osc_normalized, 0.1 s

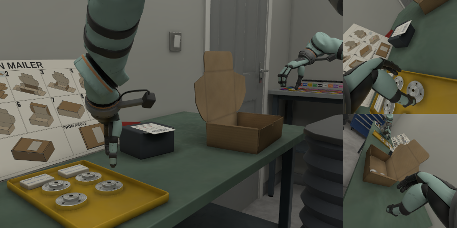R 438 -397 167, 9 19 -98, 45 87 21, 44, tips 13 11 105, 18 68 105, 4 67 105. L 422 403 77, 0 0 -100, -84 54 0, 67, tips 12 0 104, 18 -79 105, 3 -79 105. Base. Camera -114 760 276, 70 -69 -18, -70 -71 0

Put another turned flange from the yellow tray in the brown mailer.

[0.000, 0.000, 0.000, 0.000, 0.000, 0.000, -0.09, 0.000, 0.000, 0.000, 0.000, 0.000, 0.000, 0.000, 0.000, 0.000, 0.000, 0.004, -0.001, 0.000, 0.000, 0.000, -0.65, 0.000, 0.000, 0.000, 0.000, 0.000, 0.000, 0.000, 0.000, 0.000, 0.000, 0.000, 0.000]
